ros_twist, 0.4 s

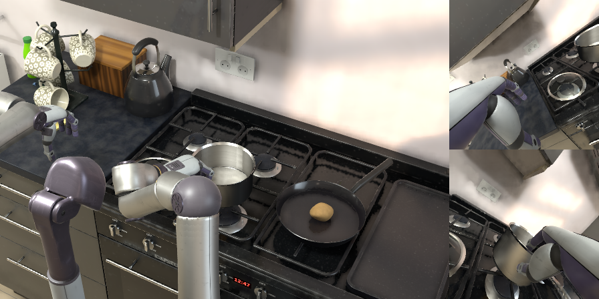R 550 -145 148, 30 -34 -89, 62 -64 45, 0, tips 17 46 136, 23 62 137, 6 59 137, -13 68 133. L 568 210 243, 13 -5 -99, -94 32 -14, 79, tips 16 -3 137, 27 -99 138, 6 -99 138, -16 -100 134. Camera -685 -311 1272, 78 6 -63, 9 -100 2

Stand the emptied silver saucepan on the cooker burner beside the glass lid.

right_twist: {linear: {x: 0.217, y: 0.050, z: 0.005}, angular: {x: 0.02, y: 0.01, z: 0.43}}
right_gripper: {position: 0.000}
right_thumb: {thumb_x: 0.000, thumb_y: 0.000, thumb_z: 0.000}
right_index: {index_x: 0.000, index_y: 0.000, index_z: 0.000}
right_middle: {middle_x: 0.000, middle_y: 0.000, middle_z: 0.000}
right_ring: {ring_x: 0.000, ring_y: 0.000, ring_z: 0.000}
left_twist: {linear: {x: 0.000, y: 0.000, z: 0.000}, angular: {x: 0.00, y: 0.00, z: 0.00}}
left_gripper: {position: 0.080}
left_thumb: {thumb_x: 0.000, thumb_y: 0.000, thumb_z: 0.000}
left_index: {index_x: 0.000, index_y: 0.000, index_z: 0.000}
left_middle: {middle_x: 0.000, middle_y: 0.000, middle_z: 0.000}
left_ring: {ring_x: 0.000, ring_y: 0.000, ring_z: 0.000}
